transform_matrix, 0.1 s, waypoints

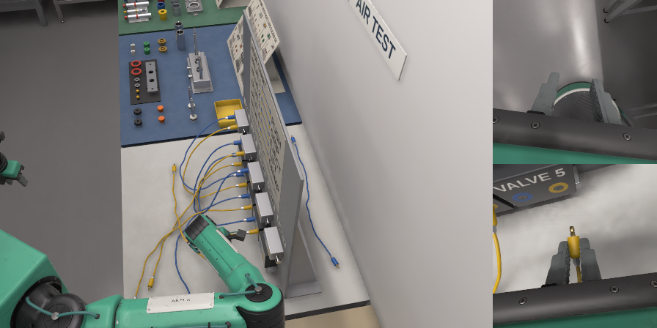R 525 -398 72, 27 -39 -88, -82 -58 1, 13. L 394 347 163, 25 9 -96, 34 -94 1, 40. Base. Camera -95 -759 1355, 58 31 -76, 47 -88 0
right matrix: 0.513 -0.816 0.268 0.525 -0.717 -0.579 -0.388 -0.398 0.472 0.007 -0.882 0.072; gripper: 0.013
left matrix: 0.906 0.341 0.251 0.394 0.330 -0.940 0.086 0.347 0.265 0.005 -0.964 0.163; gripper: 0.040
base: 0.000 0.000 0.000

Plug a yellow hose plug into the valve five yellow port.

right matrix: 0.543 -0.788 0.289 0.546 -0.694 -0.615 -0.374 -0.418 0.472 0.002 -0.881 0.068; gripper: 0.000
left matrix: 0.908 0.338 0.249 0.395 0.327 -0.941 0.086 0.347 0.264 0.003 -0.965 0.162
